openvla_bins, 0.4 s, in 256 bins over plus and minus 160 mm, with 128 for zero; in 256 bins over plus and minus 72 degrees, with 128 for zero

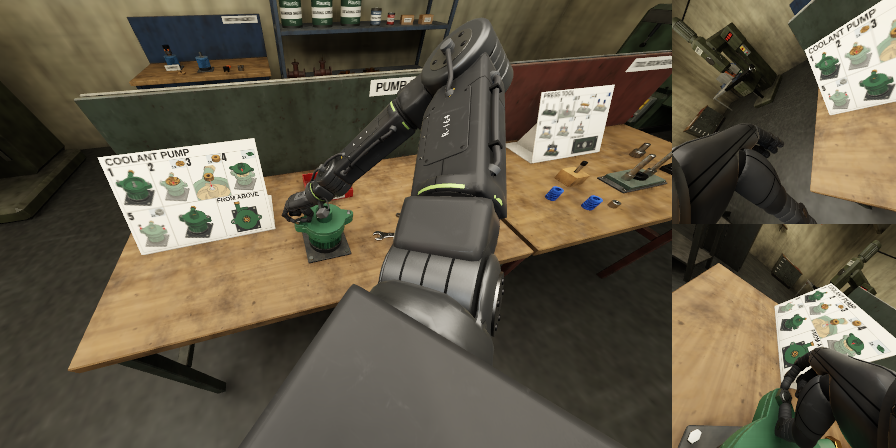R -111 -4 653, -7 66 75, -97 -22 10, 5, tips 7 26 90, 16 51 92, 6 37 54, -8 34 49, -18 34 44. L -477 107 298, 0 68 74, 83 42 -38, 81, tips 13 10 103, 18 -89 104, 3 -90 105, -11 -90 102, -24 -88 86. Base. Head -56 48. Camera 598, 0 -67 -74

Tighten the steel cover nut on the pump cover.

129 128 128 128 148 150 0 128 128 128 128 128 128 128 128 128 128 129 127 128 128 128 127 128 128 128 128 128 255 128 128 128 128 128 128 128 128 128 128 128 128 128 128 128 128 128 128 128 128
